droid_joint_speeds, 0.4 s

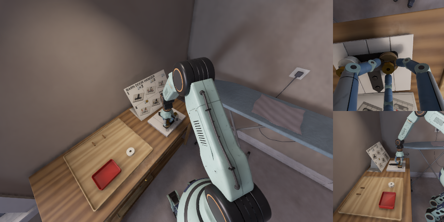R joints 4 42 98 1 32 -83, 505 -38 79, 1 0 -100, 20 98 0, 41, tips 0 -29 146, 24 14 147, -25 14 147. Torso joints 282. Base. Camera 43 177 790, 60 -27 -75, -42 -91 0

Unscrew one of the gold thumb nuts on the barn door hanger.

[0.00, 0.01, -0.02, 0.00, 0.03, 1.15, 0.71, 0.000, 0.000, 0.000, 0.000, 0.000, 0.000, 0.000, 0.000, 0.000, 0.000, 0.000, 0.000, 0.000]
